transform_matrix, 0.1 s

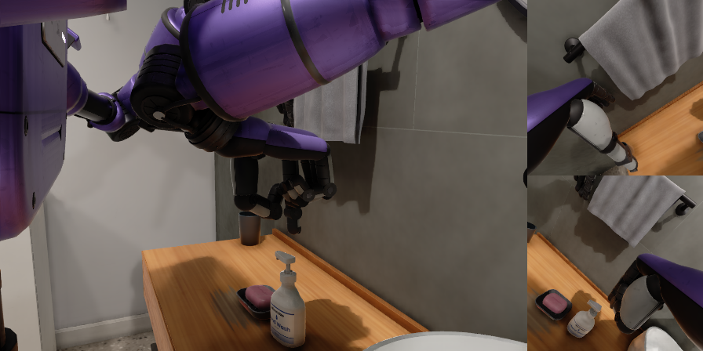R 505 77 231, 31 7 -95, 92 22 32, 0, tips 37 78 141, 30 84 218, 11 76 130, -17 70 116, -39 68 104. L 610 488 404, -1 1 -100, -100 0 1, 168, tips 26 18 216, 37 -182 218, 7 -183 219, -22 -184 213, -49 -181 180. Camera 188 -557 437, 37 91 -16, 93 -38 0
right matrix: -0.234 0.920 0.314 0.505 0.972 0.224 0.069 0.077 -0.007 0.321 -0.947 0.231; gripper: 0.000; thumb: 0.037 0.078 0.141; index: 0.030 0.084 0.218; middle: 0.011 0.076 0.130; ring: -0.017 0.070 0.116; little: -0.039 0.068 0.104
left matrix: 0.001 -1.000 -0.005 0.610 -1.000 -0.001 0.005 0.488 -0.005 0.005 -1.000 0.404; gripper: 0.168; thumb: 0.026 0.018 0.216; index: 0.037 -0.182 0.218; middle: 0.007 -0.183 0.219; ring: -0.022 -0.184 0.213; little: -0.049 -0.181 0.180

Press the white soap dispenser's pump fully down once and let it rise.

right matrix: -0.243 0.917 0.316 0.504 0.970 0.229 0.079 0.080 0.000 0.325 -0.946 0.227; index: 0.030 0.084 0.219; ring: -0.018 0.071 0.116; little: -0.038 0.068 0.105
left matrix: 0.000 -1.000 -0.002 0.610 -1.000 0.000 0.002 0.488 -0.002 0.002 -1.000 0.404
